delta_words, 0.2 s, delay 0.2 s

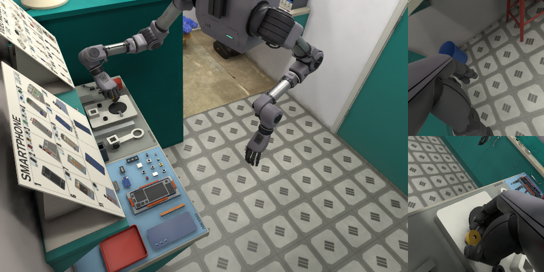R -414 960 1136, -1 100 -1, 80 0 -60, 24, tips 15 28 125, 22 68 126, 5 67 125, -11 40 66, -27 37 59. L 300 1032 867, 31 94 16, 73 -34 60, 96, tips 15 12 123, 26 -105 124, 5 -106 125, -16 -106 122, -40 -102 103. Base. Camera 1857, 4 73 68, 100 -5 0

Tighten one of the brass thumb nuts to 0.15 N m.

R right 1 up 1 near 1 ccw 11 tipright 1 close 20t500503500i499494500m500495500r500499499l500500500 L right 0 tipaway 0 B500500500
